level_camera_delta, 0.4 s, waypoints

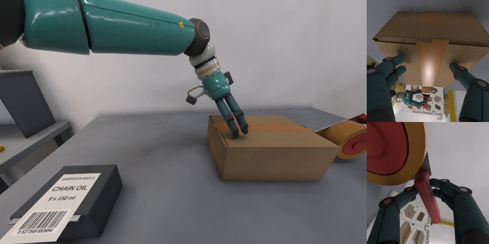R 551 143 323, 11 1 99, -34 -94 5, 17, tips 0 -21 146, 12 10 144, -12 15 146. L 139 160 327, 50 87 -5, 1 5 100, 85, tips 0 51 146, 12 -52 146, -12 -51 146. Base. Head 0 26. Camera 1073, 0 44 90, 100 0 0

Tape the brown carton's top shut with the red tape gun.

R494488500500499502486t500525488i500491496m500482493 L500508498499500501502t500503500i500501501m500500500 B500500500 E502499
